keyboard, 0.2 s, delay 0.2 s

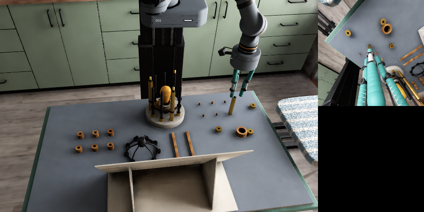R 319 726 849, 0 100 -1, 15 -1 -99, 30. Base. Camera 863, 0 69 72, 100 -1 0

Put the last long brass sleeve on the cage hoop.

> f16 w1
